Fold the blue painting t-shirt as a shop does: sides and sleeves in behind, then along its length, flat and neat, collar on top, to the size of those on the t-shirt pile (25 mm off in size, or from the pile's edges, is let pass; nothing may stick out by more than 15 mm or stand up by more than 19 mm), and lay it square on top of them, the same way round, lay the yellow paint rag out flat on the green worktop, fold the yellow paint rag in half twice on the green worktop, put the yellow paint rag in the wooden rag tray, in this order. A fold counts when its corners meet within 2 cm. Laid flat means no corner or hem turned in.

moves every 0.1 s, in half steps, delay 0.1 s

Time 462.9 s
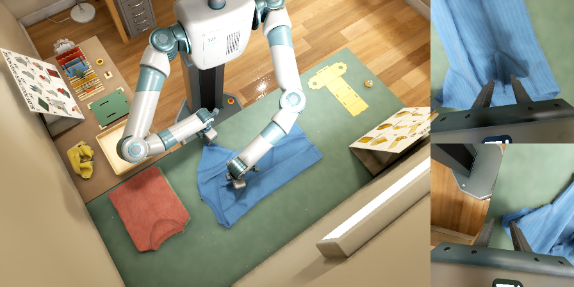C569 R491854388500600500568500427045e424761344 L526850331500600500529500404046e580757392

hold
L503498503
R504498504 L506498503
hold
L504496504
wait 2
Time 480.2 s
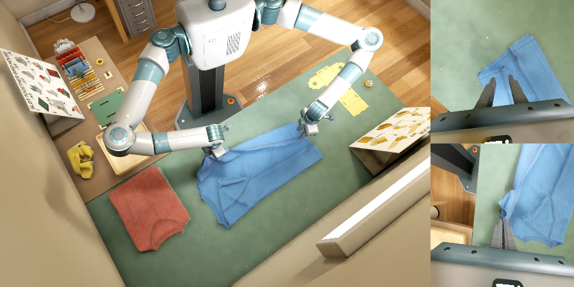C569 R498820359494599508559510420003e420733342 L613845393500600501514501401037e659744456

L505532485499476499500
L503528486499480499497
L503522489497484500500
L502516490499488501500
L500512494500490500500
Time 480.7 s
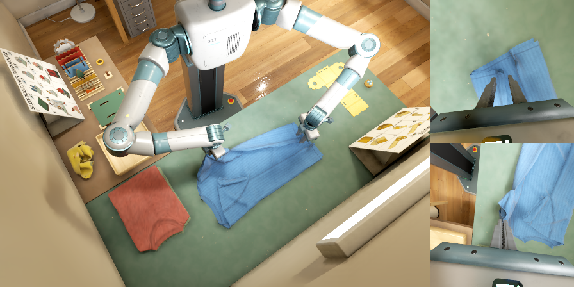C569 R498820359494599508559510420003e420733342 L614851390500600500528500404034e658748453

L500506497500494500500
L500504500
hold
hold
hold
L500508503
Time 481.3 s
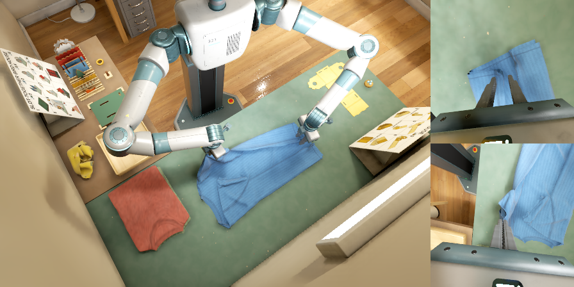C569 R498820359494599508559510420003e420733342 L614852389500600500531500405034e658749453

L500520503
L500528503
L500532503
L499532501
L500530503
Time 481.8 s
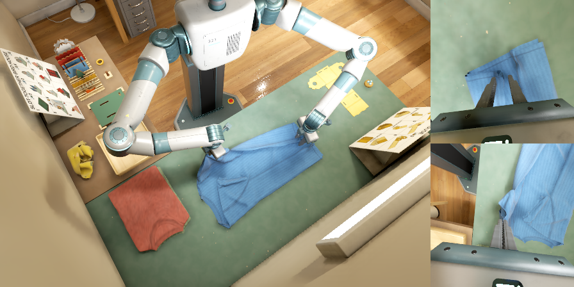C569 R498820359494599508559510420003e420733342 L614858389500600500531500405034e657753452

L500520503
L500510503499500499494
hold
L496498504500500500495
L497498506
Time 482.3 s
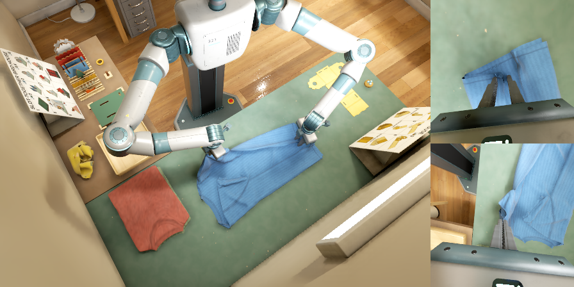C569 R498820359494599508559510420003e420733342 L614861389500600500531500405023e656754452

L496498507500500500494
L497498508
L497498508500500500494
L498498507
L498498507500500500497
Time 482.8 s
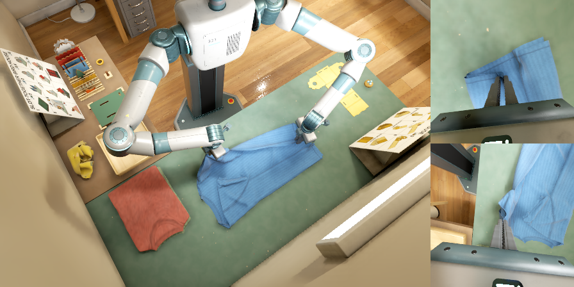C569 R498820359494599508559510420003e420733342 L614861391500600500531500405011e657754453

L498498507
L497498508500500500495
L497496508
L497496508
hold
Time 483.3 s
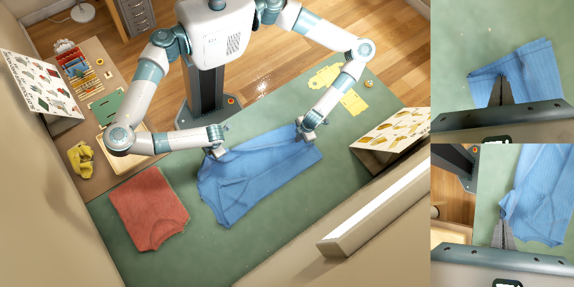C569 R498820359494599508559510420003e420733342 L613861392500600500531500405002e657754453

L498496504
L497486508500498500500
L494474514500496500500
L494464517500494500500
L492458521500494500500
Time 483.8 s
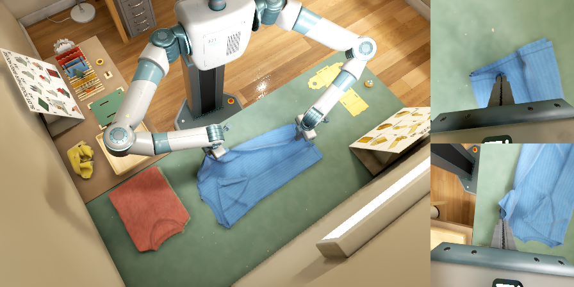C569 R498820359494599508559510420003e420733342 L613857394500600500533500405002e658753455

L489456529500490500500
L484454539500488500500e512474522
L483452546500486500500
L481454550500486500500
L481464550501488501500
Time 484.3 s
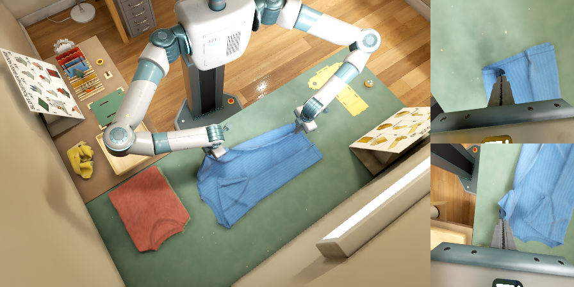C569 R498820359494599508559510420003e420734342 L610848401500600499541499409002e661747461

L483474546501488501500
L483484543501490501500
L483488543500490500500
L481490545501490499500
L482490542501490499500
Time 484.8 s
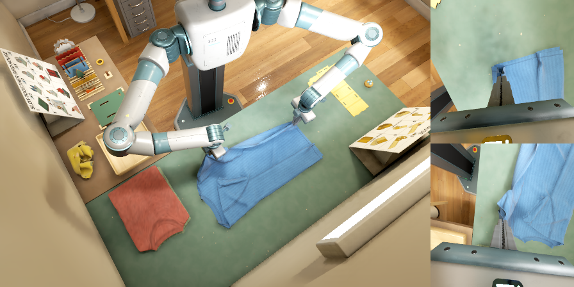C569 R498820359494599508559510420003e420734342 L606844411500600500548500412002e663747467

L488492528
hold
L497498506
hold
hold
hold
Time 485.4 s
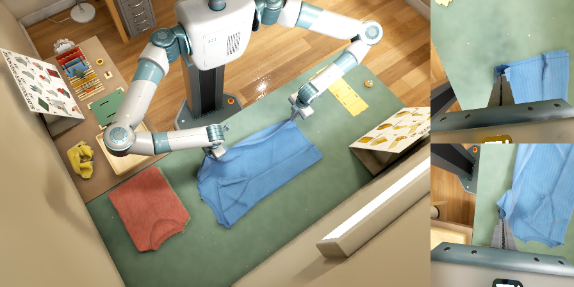C569 R498820359494599508559510420003e420734342 L605843414500600500550500413002e663747468

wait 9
R500498500
R504498496
R510496488499500499500 L501500501499498501500
R516494479497500497500 L504500502499496501500
R522492468494500497500 L507500502500494500500
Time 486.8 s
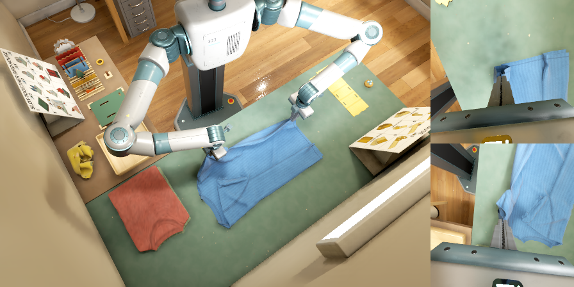C569 R499819357495600508559510420003e421734342 L605843414500600500551500414002e663747469

R528492460493500496500 L507498502500494500500
R536494447492500494500 L509500497500492500500
R540498441492500494500 L512504495500492500500
R546506432492500494500e536500491 L515506489500492500500
R549514427493500496500 L517508486499492499500e497500494
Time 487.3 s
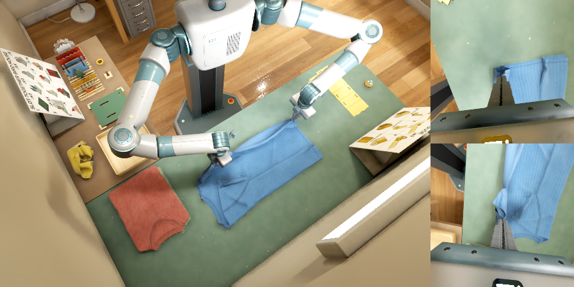C569 R507819346498600503559504419003e425733341 L607844413500600500555500417002e664747470

R549524424493500496500 L520510484499492499500
R551530425 L522512482499492499500
R546544429 L523518481
R543550432 L520520481
R542558436 L522524480
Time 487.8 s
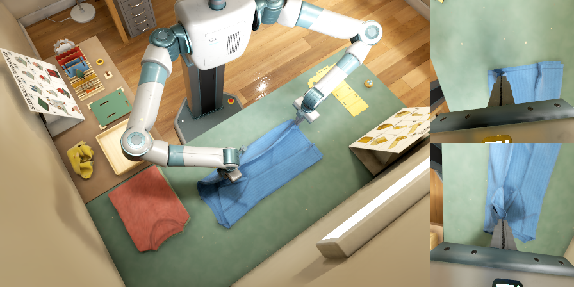C569 R519828328499600501559501419003e436737338 L613848409500600500559500419002e663748469

R539564442 L519524479
R534566449 L518524481
R530566456 L516522482
R527566464 L515522486
R522562471 L510522490
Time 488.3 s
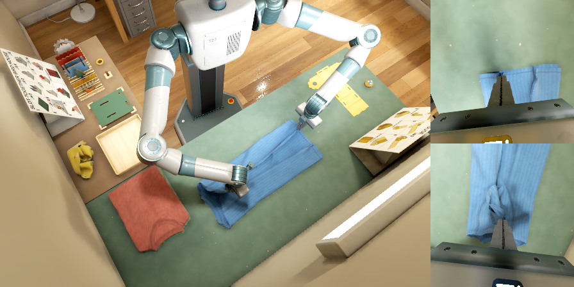C569 R525841318500600501559501419003e447747338 L616853405500600500559500419002e663751467

R518556478 L507520493
R512548483 L506518497
R507538490 L504514499
R504530493 L503510500
R504520496e517510501 L500506500
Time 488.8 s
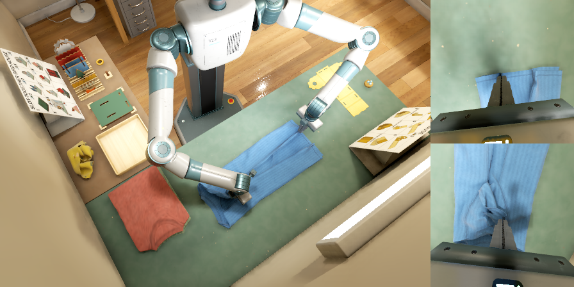C569 R529851315500600500559501419003e452753339 L618857404500600500559500419002e662753467

R501514499 L500504500e498498489
hold
hold
hold
L499496501500500500500
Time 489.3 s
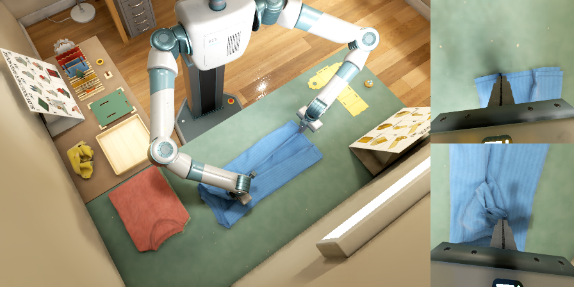C569 R529853314500600500559500419003e453754338 L618858403500600500559500419002e662752466

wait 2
R499500496
R500502492
R500504489
R499506487
R499504487
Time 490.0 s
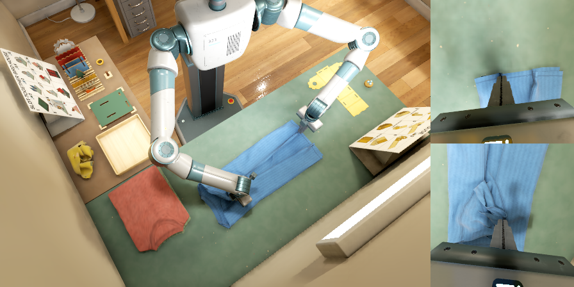C569 R529854312500600500559500419003e454754339 L618858403500600500559500419002e662752466

R499504490499500499514 L497498500500500500514
R499504490499500499506 L499500499500500500506
R500506492500500500503 L502502496500500500506
R500508492 L503502494
R500508494500500500506 L503502494500500500509
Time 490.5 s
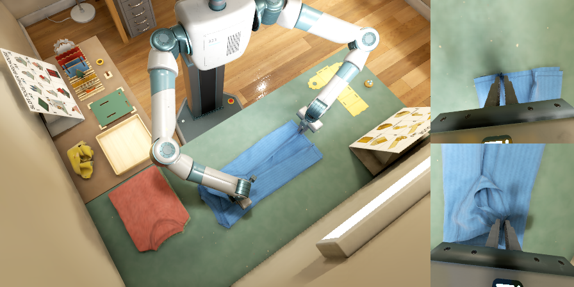C569 R529856310500600501559501419014e456756339 L619858403500600500559500419014e662752465

R499508493 L503502494
R500506492 L503502494
R503506483 L508500488
R508504476 L513498479
R510504469 L518498472
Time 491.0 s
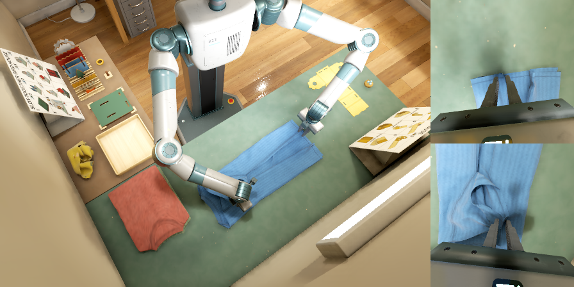C569 R530857307500600500559500419020e458757339 L620859400500600500559500419021e661753464

R511500468 L517494471
R511482476 L512476478
R512460486 L508454488
R513442493 L506438495
R513438502500502500500 L504434499500502500505
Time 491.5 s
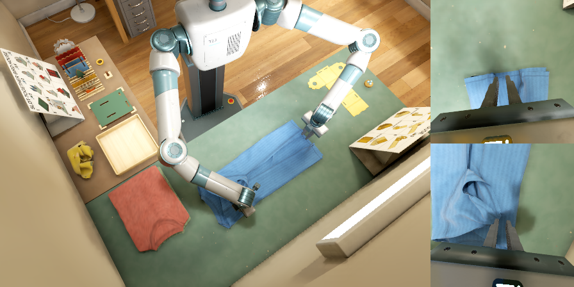C569 R533853302500600501559500419020e462756339 L623853396500600500559500419021e662750463

R512442516500508500500e506466495 L498440504500516500500
R512448533500512500500 L494446511500530500500e504468504
R510452548500516500500 L488450517500540500500
R508450555500518500500 L487448521500544500500
R505452558500520500500 L485448519500544500500
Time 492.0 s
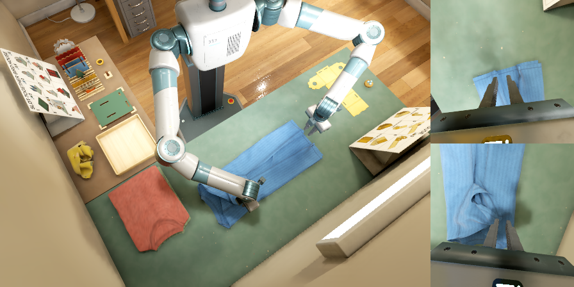C569 R536842308500600500552500414020e460748338 L622842398500600500541500409026e663743467

R506452560500520500500 L487446521501544499505
R508452558500518500500 L487446521501544499500
R509456554501518501500 L487450518500542500500
R506470538 L491466514500530500500
R503484521 L494482508
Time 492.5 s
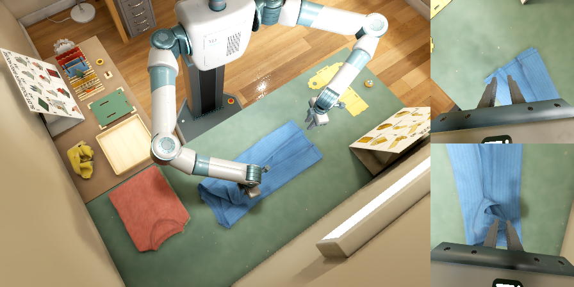C569 R538832320500600499540500408020e458743337 L620831401500600499511499401031e664738470

hold
hold
hold
hold
R480512511499504499497
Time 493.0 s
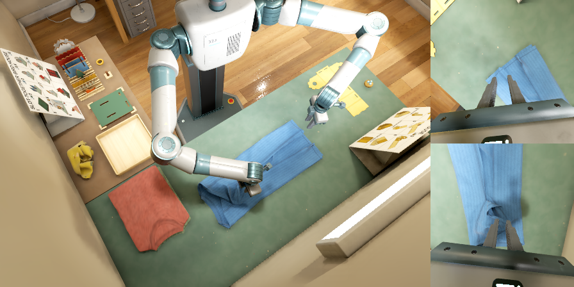C569 R538832321500600500539500408020e458742337 L620831402500600500509500400031e664738470

R464528520499510499495
R448544526500514500500
R447548528501514499497
R448548526501514499500e463522502
R451548527500512500500
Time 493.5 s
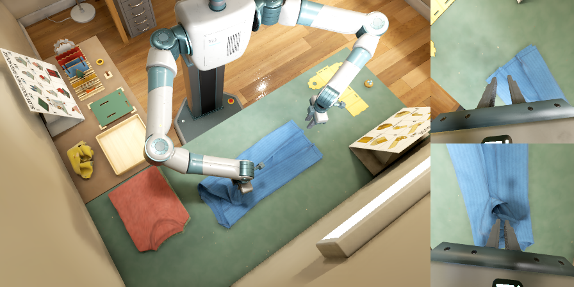C569 R529841325500600500531500405012e449747338 L620831402500600500509500400031e664738470

R464548526500508500500
R478550523 L499498501
R489550521
R496548520
R506536519
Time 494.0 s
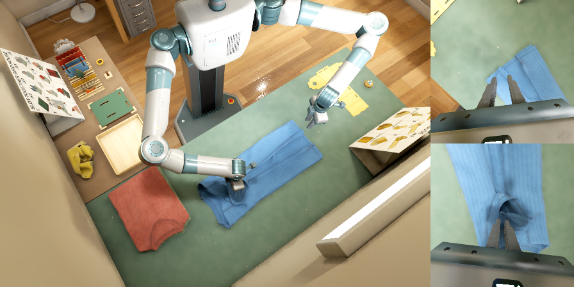C569 R525851330500600500528500404012e446752338 L620831402500600500509500400031e664738470

R519524518
R533510515
R542502513
R549498514
R549498514
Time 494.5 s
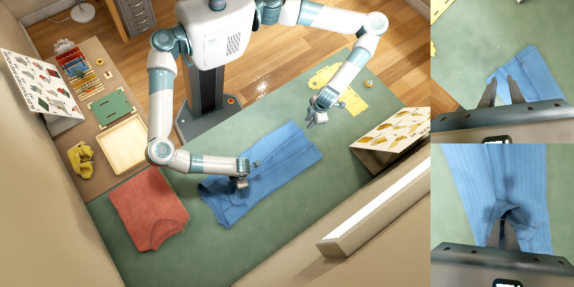C569 R532855333500600500528500404012e453755339 L620831402500600500509500400031e664737470

R548500516e552504503
R542502516
R539504516
R539504516
R539504516
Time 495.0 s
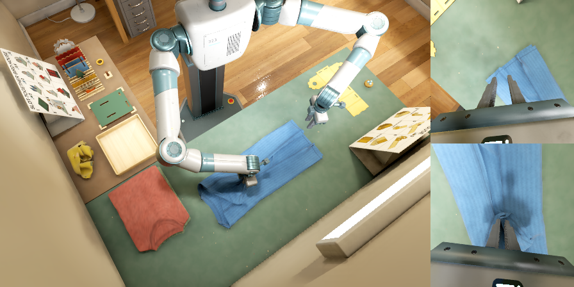C569 R542856336500600500528500404012e462756339 L620831402500600500509500400031e664737470

R539502516
R538504517
R538506517
R536508515
R536508515
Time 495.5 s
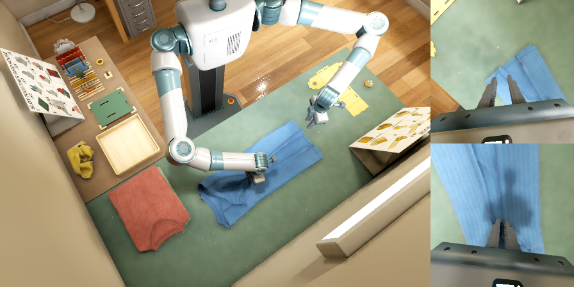C569 R551857339500600500528500404012e471759341 L620831402500600500509500400031e664737470

R535508514
R536508515e542506513
R532506514
R532502514
R528502512
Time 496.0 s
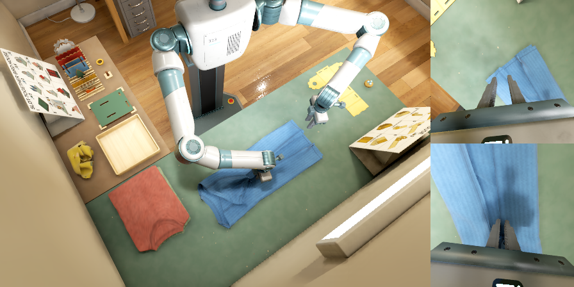C569 R558859342500600500528500404012e479760343 L620831402500600500509500400031e664737470

R528498512
R520480506
R513458502
R507440496
R503434492
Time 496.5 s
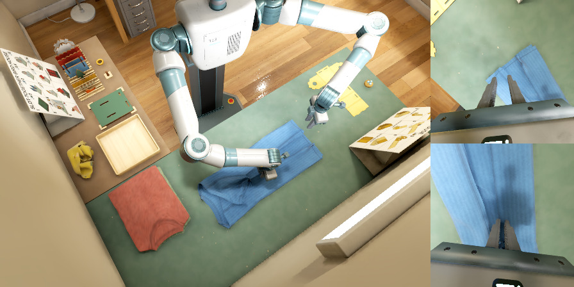C569 R563854343500600500528500404012e482758344 L620831402500600500509500400031e664737470

R489434483
R477432472e479458487
R467432465
R466430461
R466430463
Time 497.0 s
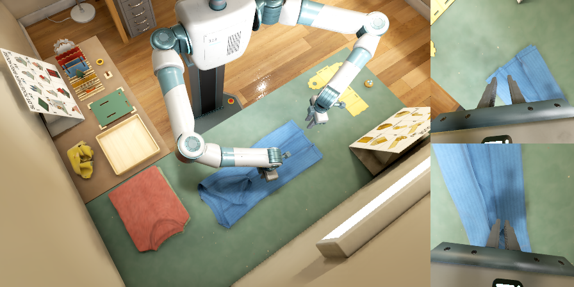C569 R559840337500600500528500404012e477749341 L620831402500600500509500400031e664737470

R469434464
R477454475
hold
hold
hold
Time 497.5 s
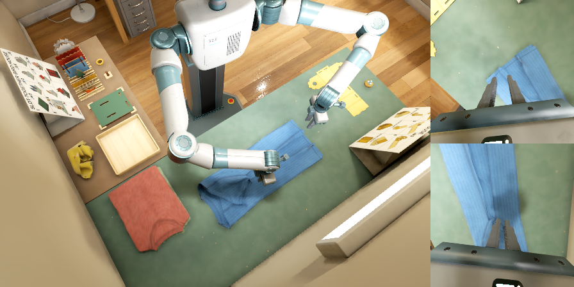C569 R555831332500600500528500404012e472744339 L620831402500600500509500400031e664737470

hold
hold
R481524504500500500505
R467550503500500500504e480526499
R455570504
R453574505
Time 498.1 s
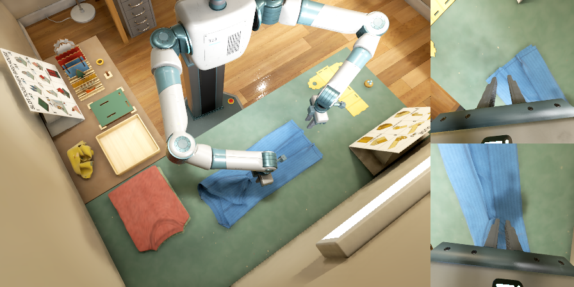C569 R550839332500600500528500404016e469747339 L620831402500600500509500400031e664737470

R453576508
R456576506
R469568505500500500505
R483560502e498532504
R491554503
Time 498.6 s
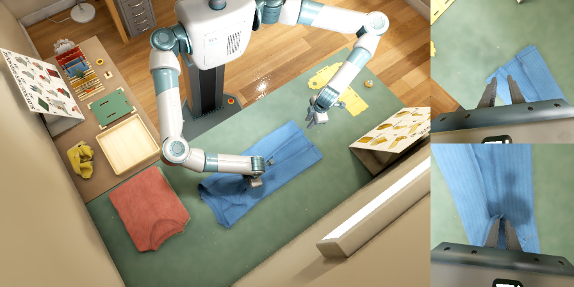C569 R544854333500600500528501404021e464756340 L620831402500600500509500400031e664737470

R497546500499500499497
R499532501
R499510501
R497476503
R496448498
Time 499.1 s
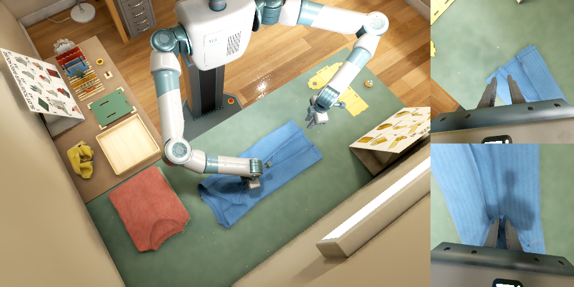C569 R544859333500600500528500404018e465759340 L620831402500600500509500400031e664737470

R489446485
R480464472
R472478461
R472488458
R480508470
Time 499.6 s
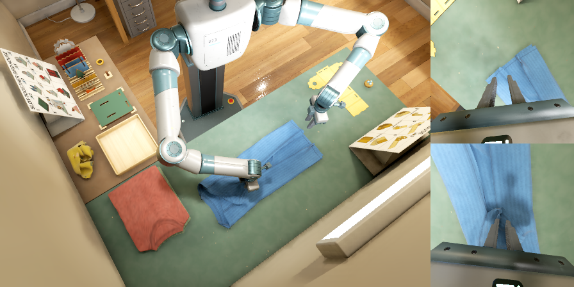C569 R540851327500600500528500404018e460755339 L620831402500600500509500400031e664737470

R489530485e508516503
R497546500
R500546503
R500532503
R499512501
